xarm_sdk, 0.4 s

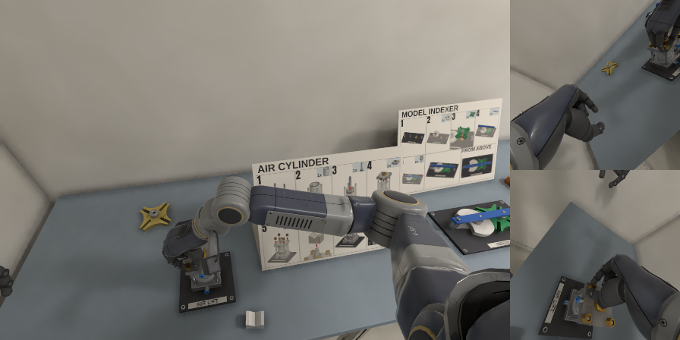R 425 33 127, -1 -1 -100, 33 94 -1, 0, tips 14 37 123, 16 59 125, 6 44 71, -10 40 63, -21 39 56. L 397 333 232, 0 0 -100, -94 34 -1, 12, tips 15 -28 124, 15 -66 125, 7 -44 74, -10 -40 66, -21 -39 60. Base. Head -18 42. Camera 113 -25 673, 71 -23 -67, -31 -95 0
right.set_servo_cartesian([424.8, 33.4, 127.3, -179.6, -0.2, 160.6])
right.set_gripper_position(0)
right.move_thumb(13.8, 37.3, 123.3)
right.move_index(16.4, 58.8, 124.7)
right.move_middle(6.3, 43.9, 71.3)
right.move_ring(-10.0, 40.1, 63.0)
right.move_little(-21.0, 39.0, 56.4)
left.set_servo_cartesian([397.2, 333.3, 232.3, -179.7, 0.0, -110.1])
left.set_gripper_position(105)
left.move_thumb(15.1, -28.0, 124.2)
left.move_index(15.0, -65.8, 125.4)
left.move_middle(6.6, -43.8, 74.0)
left.move_ring(-9.9, -40.2, 65.9)
left.move_little(-21.4, -39.3, 59.7)
base.move(0.0, 0.0, 0.0)
head.move(-17.9, 42.0)

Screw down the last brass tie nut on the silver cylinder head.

right.set_servo_cartesian([424.9, 34.9, 127.8, -179.8, 0.2, 116.0])
right.set_gripper_position(2)
right.move_thumb(19.0, 58.5, 114.4)
right.move_index(20.2, 36.6, 115.2)
right.move_middle(6.3, 44.0, 66.5)
right.move_ring(-9.9, 40.0, 59.2)
right.move_little(-20.8, 40.0, 53.3)
left.set_servo_cartesian([397.3, 333.5, 232.2, -179.7, 0.0, -110.1])
left.set_gripper_position(98)
left.move_thumb(15.4, -27.7, 124.2)
left.move_index(14.7, -65.7, 125.3)
left.move_middle(6.6, -43.2, 73.7)
left.move_ring(-9.9, -40.1, 65.7)
left.move_little(-20.9, -39.2, 59.1)
base.move(-0.1, -0.2, 0.0)
head.move(-17.8, 42.0)
